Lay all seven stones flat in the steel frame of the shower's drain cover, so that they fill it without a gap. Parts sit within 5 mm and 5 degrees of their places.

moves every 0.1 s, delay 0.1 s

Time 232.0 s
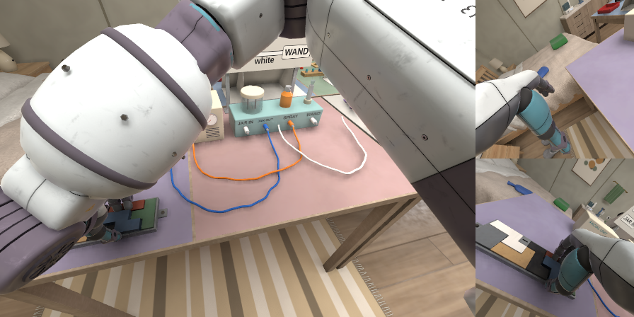C543 R431599305498599510478490597050t521522654i530592655m505593654e521496333 L325562318500600502521502402119t521514652i530372654m506370655e337530180

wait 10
Rt500514498i500492499m500496499
Rt500506499i500497499m500498499
Rt500499500i500501500m500501500
hold
R500500500t500499500i500501500m500501500
Rt500499500
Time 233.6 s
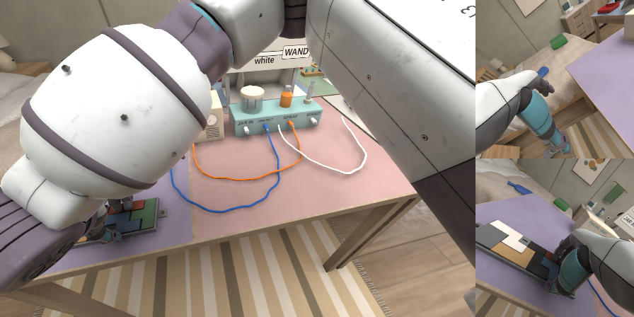C543 R431599305498599510478490597052t521521654i530594655m505594654e521496333 L325562318500600502521502402119t521514652i530372654m506370655e337530180

Rt500497500i500503500m500504500
Rt500494500i500506500m500507500
Rt500495500m500505500
hold
hold
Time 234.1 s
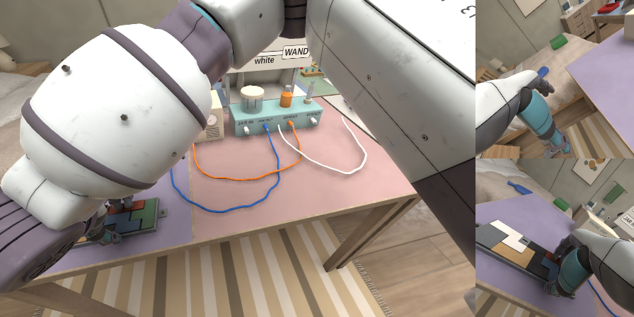C543 R431599305498599510478490597063t521516654i530599655m505600654e521496333 L325562318500600502521502402119t521514652i530372654m506370655e337530180

hold
hold
Rm501500500
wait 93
R500497500t500499500i500502500m500502500
R501493500t500495500i500506500m500506500
R500484500499500500500t500492500i500509500m500509500
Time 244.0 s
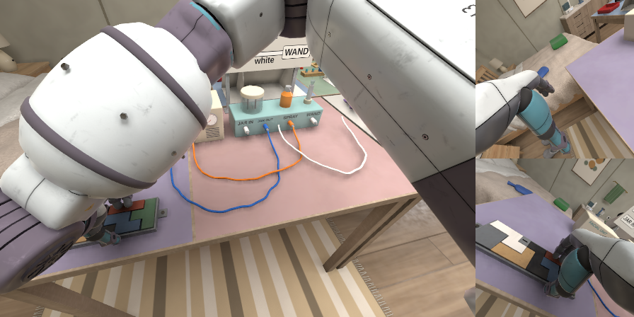C543 R431598305498599510478490597066t521515654i530601654m506601654e521496333 L325562318500600502521502402119t521514652i530372654m506370655e337530180

R501477501t500489500i500510500m500510500e515499504
R510473506499499500500t500489500i500511500m500511500e528505510
R520474512t500489500i500511500m500511500
R528476519499498500500t500489500i500510500m500511500
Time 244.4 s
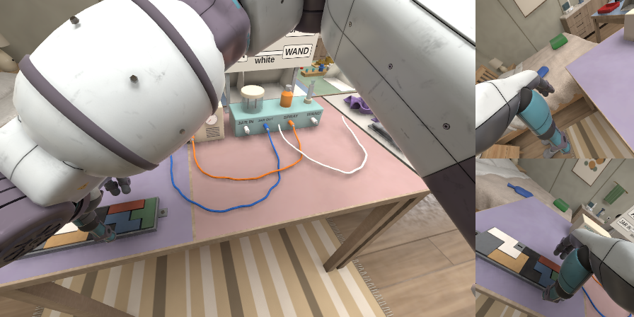C542 R434588307498600509477491597092t521502654i530614655m506614654e528495335 L325562318500600502521502402119t521514652i530372654m506370655e337530180

R532482521t500489499i500510500m500511500
R533484523499498500500t501490498i500505500m500511500
R533484523499498500500i500506499
R534484523499498499500t500496499
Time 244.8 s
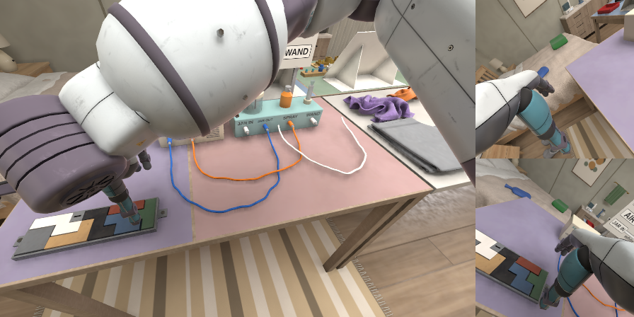C542 R446581316498600508474492596118t521489652i530625655m506628655e548492337 L325562318500600502521502402119t521514652i530372654m506370655e337530180

R534485522499498499500
R536487521499498499500e555497494
R537490520499498500500
R538493519499499500500
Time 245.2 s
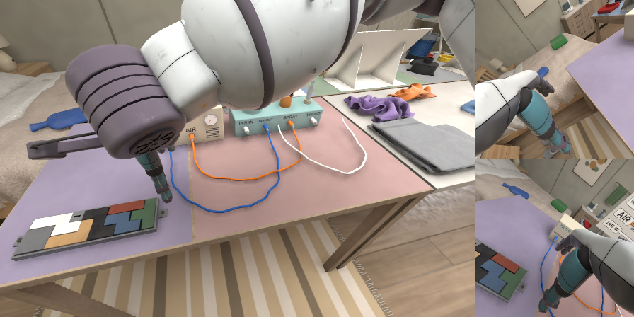C543 R461574325498600506471493596119t521486652i530630654m506630655e571490336 L325562318500600502521502402119t521514652i530372654m506370655e337530180

R539495519499499500500e556523494
R539496520499499499500
R540497521499499499500
R539495520499499499500
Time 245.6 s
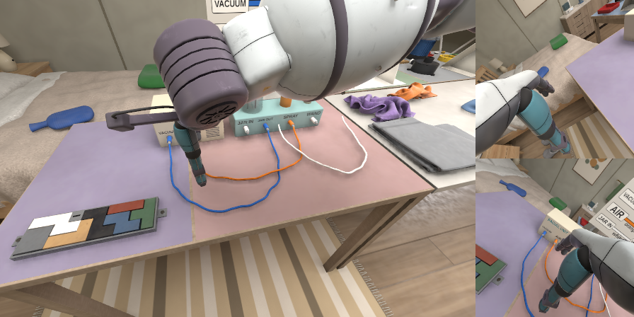C543 R478572333498600505469495595119t521486652i530630654m506630655e595497333 L325561318500600502521502402119t521514652i530372654m506370655e337530180

R539496518499499500500
R539497517499499500500
R540497517499499499500e547512476
R541496517499499499500
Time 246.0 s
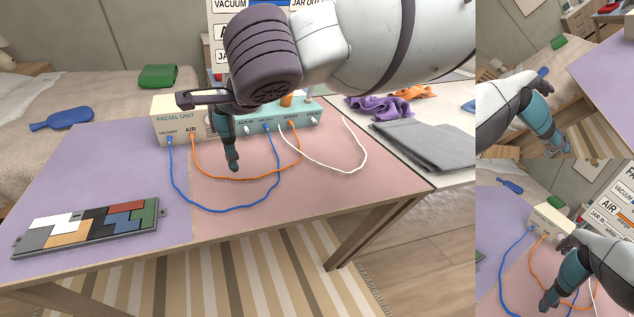C542 R492570340498600504468496595119t521486652i530630654m506630655e617503325 L325561318500600502521502402119t521514652i530372654m506370655e337530180

R540496516499499500500e544525474
R539497516499499500500
R539497518
R539497519500499499500
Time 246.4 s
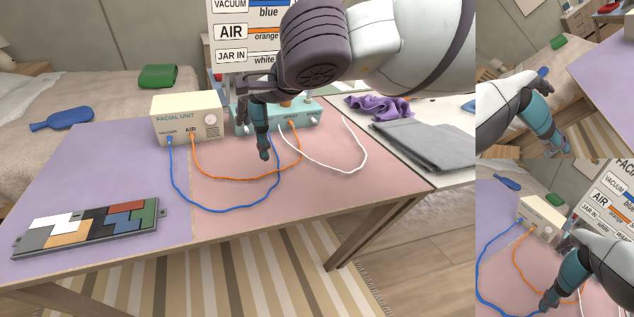C543 R511569347499600502466497594119t521486652i530630654m506630655e635511314 L325561318500600502521502402119t521514652i530372654m506370655e337530180

R540498518
R540498518500499500500
R539498518e526513470
R539498519500499500500
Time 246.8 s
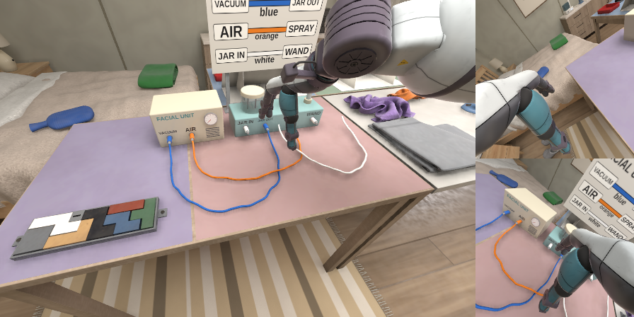C542 R528568355499600502464498593119t521486652i530630654m506630655e649519301 L325561318500600502521502402119t521514652i530372654m506370655e337530180

R537497519
R532497515500499500500
R525497512
R517497508
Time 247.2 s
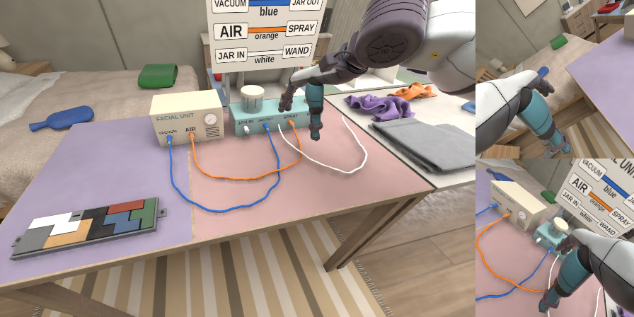C543 R542566362499600502463498593119t521486652i530630654m506630655e657524290 L325561318500600502521502402119t521514652i530372654m506370655e337530180

R510499505
R504500502
hold
hold
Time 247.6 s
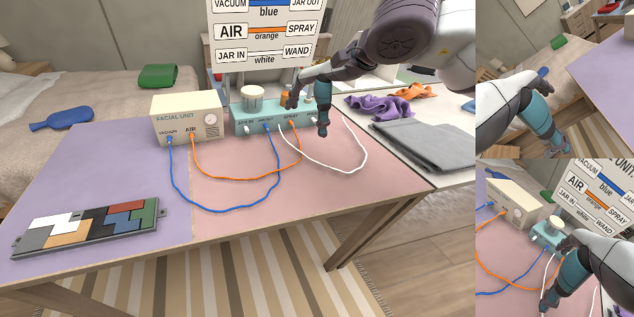C543 R546566364499600502463498593119t521486652i530630654m506630655e660525287 L325561318500600502521502402119t521514652i530372654m506370655e337530180

hold
hold
hold
hold
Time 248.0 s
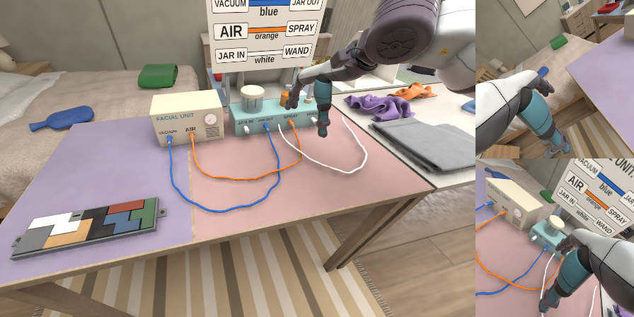C543 R546566364499600502463498593119t521486652i530630654m506630655e660525287 L325561318500600502521502402119t521514652i530372654m506370655e337530180

hold
hold
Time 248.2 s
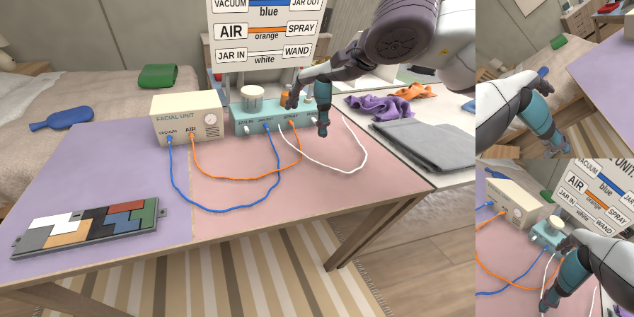C543 R546566364499600502463498593119t521486652i530630654m506630655e660525287 L325561318500600502521502402119t521514652i530372654m506370655e337530180

hold
hold
hold
hold
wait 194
done
